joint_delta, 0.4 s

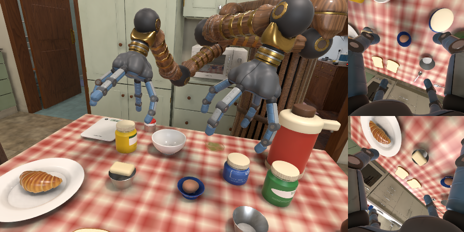R joints -10 60 -24 75 20 -102 -96, 877 107 257, 41 20 -89, -65 75 -13, 167, tips 0 -95 179, 146 0 158, 0 92 179, -146 0 158. L joints -37 91 83 116 -78 -103 -67, 653 350 263, 24 -18 -95, -96 -19 -20, 168, tips 0 94 179, 93 0 179, 0 -93 179, -93 0 179. Torso joints 259. Camera 1052 665 493, -51 -76 -40, -84 54 6

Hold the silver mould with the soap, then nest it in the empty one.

R495509506463516498491472t500512500i500500499m500482500r500500499 L498542609538655533452480t500489500i490500500m500510500r510500500 T499
